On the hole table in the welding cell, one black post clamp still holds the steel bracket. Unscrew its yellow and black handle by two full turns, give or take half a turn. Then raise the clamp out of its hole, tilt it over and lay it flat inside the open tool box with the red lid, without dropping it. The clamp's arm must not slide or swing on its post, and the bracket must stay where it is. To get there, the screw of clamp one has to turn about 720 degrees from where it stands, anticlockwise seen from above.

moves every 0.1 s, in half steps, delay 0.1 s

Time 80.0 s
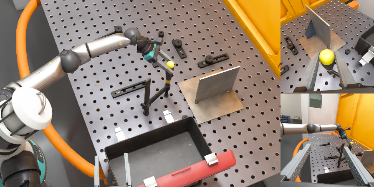C558 R477782368491508599600499509080e456839300 L534831489572567484479500402034e429797473

L501498508502458499500
L501498508502452499500
L501498508502452499500
L502498505502450499500
L502498505502450499500
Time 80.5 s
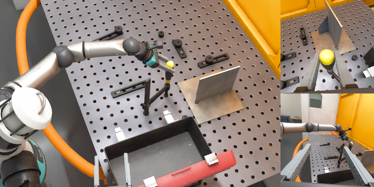C558 R477782368491508599600499509080e456839300 L534831491573567511515500401033e423796477

L502498505502450499500
L502496505502450499500
L501496506502448499500
L500496504502448499500
L502498504500450500490
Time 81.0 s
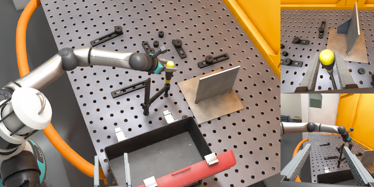C558 R477782368491508599600499509080e456839300 L534831492560567544559500419033e430794471

L502498504500450500500
L501498502502456499500
L503498501502466499500
L503498501502480499517
hold
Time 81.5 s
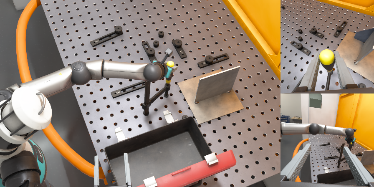C558 R477782368491508599600499509080e456839300 L533831493538567563585500448033e444793453

L504500500502506499500
L502506499500520500500
L502504499498538501500
L503504497498556501500
L505502496498568501500
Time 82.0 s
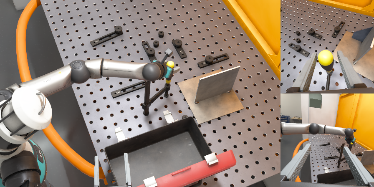C558 R477782368491508599600499509080e456839300 L534831493544567560580501440050e440793459

L504500494498570501500
L503500492497570499500
L503502492497570499500
L501500493498566501500
L501500493500560500500
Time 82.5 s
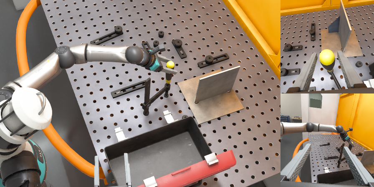C558 R477782368491508599600499509080e456839300 L534831491571567521528500404050e425796476

L501500493499558498500
L499500494499550498500
L499500494500540500500
L499500494500524500500
hold
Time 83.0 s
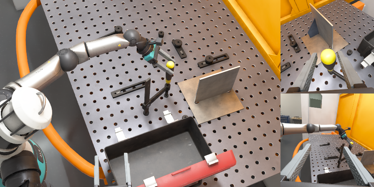C558 R477782368491508599600499509080e456839300 L534831490573567488485500401050e428797473

hold
hold
L497500499500498500475
L497500497500496500500
L498500501503488501500
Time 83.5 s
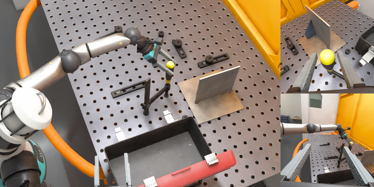C558 R477782368491508599600500509080e456839300 L534831489573567484478500402045e429797472

L500498504503476501500
L501498506500462500500
L501498508502450499500
L501498508502444499500
L501498506500442500500
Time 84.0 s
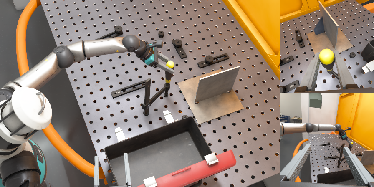C558 R477782368491508599600499509080e456839300 L534831490574567500500500400033e423796477

L501498506500442500500
L501498506502442499500
L501498506502442499500
L500498504500442500500
L500498504500442500500
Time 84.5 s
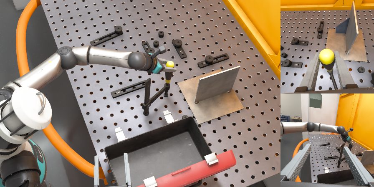C558 R477782368491508599600499509080e456839300 L533831492561567542556500417033e429793472

L500498504500444500500
L501498502500456500500
L501498502502468499517
L502498499502482499500
L501502497500496500500
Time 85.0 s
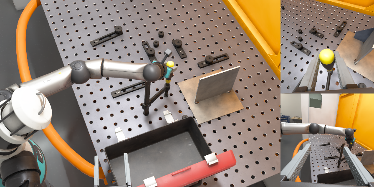C558 R477782368491508599600499509080e456839300 L533830493538567564586500449035e443792455

L500504500498514501500
L501504502498530501500
L504504498498546501500
Re499500498 L505502496500560500500e437498580
L504500494497568499500
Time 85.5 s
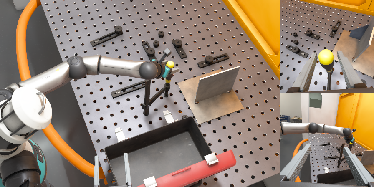C558 R477782368491508599600499509080e456839300 L533831492548567556576501434050e437793463

L502500495498570501500
L504502494498568501500
L503502492498564501500
L501498493497562499500
L499498494499560498500
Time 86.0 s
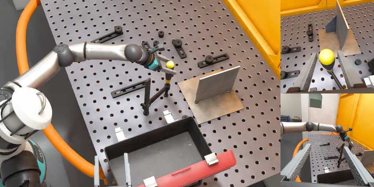C558 R477782368491508599600500509080e456839300 L534831491571568521528500404050e424794477

L500500496500552500500
L499502494500544500500
L500500491500530500475
hold
L500498500502496499500
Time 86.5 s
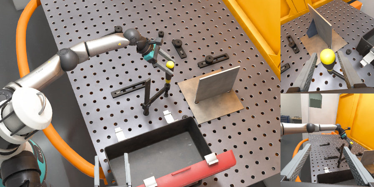C558 R477782368491508599600499509080e456839300 L534831490572567485480500402050e428797473

L500500504502484499500
L501500506500468500500
L501498506500454500500
L501496508502446499500
L501496508502444499500
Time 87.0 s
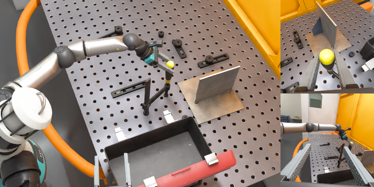C558 R477782368491508599600499509080e456839300 L534831490574567501501500400033e424796477

L501496506502442499500
L501496506502442499500
L501496506502442499500
L501496506500442500500
L500496504500442500500
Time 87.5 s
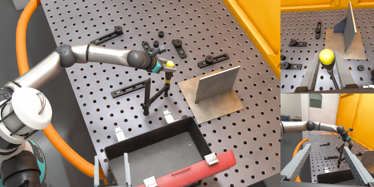C558 R477782368491508599600499509080e456839300 L534831492563567538552500414033e428791473

L500496504502442499500
L500496504502450499500
L499496503502460499500
L501498502501474497517
hold
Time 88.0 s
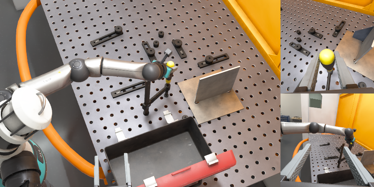C558 R477782368491508599600499509080e456839300 L533831493538567563585501448033e442791455

L500502500500506500500
L500504500500522500500
L502504499500538500500
L504502498498554501500
L505500496498564501500
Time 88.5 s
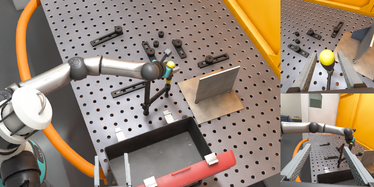C558 R477782368491508599600499509080e456839300 L533831493546566559579500439050e439791461

L504502494498568501500
L503502492498568501500
L501502493498566501500
L501500493498564501500
L502500495500560500500
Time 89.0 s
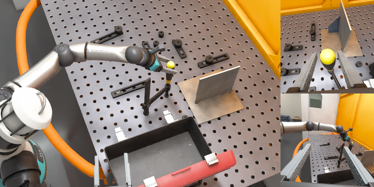C558 R477782368491508599600499509080e456839300 L534831491569567526535500406050e424793477

L500500496499556498500
L499502494500550500500
L499500494500538500500
L500500491500522500500
L500500496
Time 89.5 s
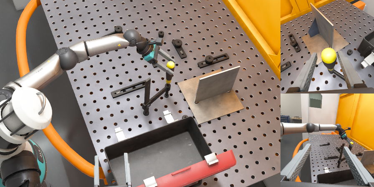C558 R477782368491508599600499509080e456839300 L534831490573567487483500402050e428796474

hold
hold
L499500498500500500475
L498500496500498500500
L500500500502488499500
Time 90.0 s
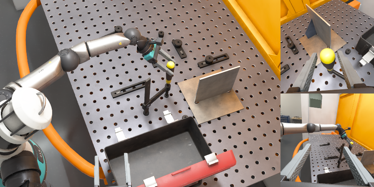C558 R477782368491508599600499509080e456839300 L534831489572567484479500402046e428796473

L502498504502476499500
L501498506502462499500
L501496508502450499500
L501498508502444499500
L501498508500442500500
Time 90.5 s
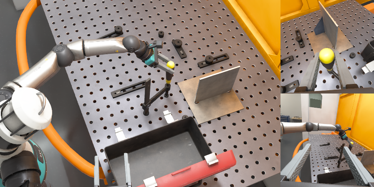C558 R477782368491508599600499509080e456839300 L534831490574567505506500400033e423794478

L501498508502444499500
L501496508502444499500
L501496506502444499500
L501496506502442499500
L501496506502442499500
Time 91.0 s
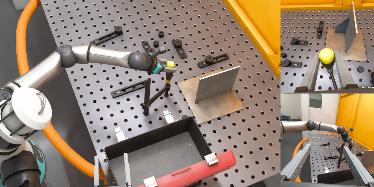C558 R477782368491508599600499509080e456839300 L533831491564567538551500414033e429790472

L500498504502446499500
L502498504502456499500
L502498504502468499516
L503498501502484499500
L500502500500498500500
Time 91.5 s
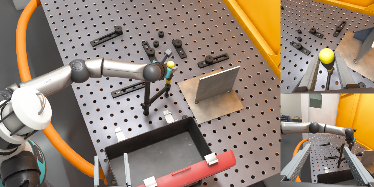C558 R477782368491508599600499509080e456839300 L533831492539567563585501447034e443790455

L498504501500512500500
L502504499500528500500
L504502498498546501500
L503500497498560501500
L502500495498566501500e435498571
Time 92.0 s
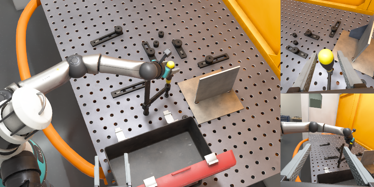C558 R477782368491508599600499509080e456839300 L534831492546567559578501438049e437790464

L503502492498566501500
L505502491498566501500
L504502494497564499500
L501500497497562499500
L499500494500558500500
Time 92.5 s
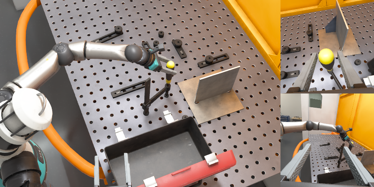C558 R477782368491508599600499509080e457839300 L534831490572567517523500403049e424792477

L500500491500552500500
L501500493500544500500
L499500494500530500476
hold
L500500500502496499500
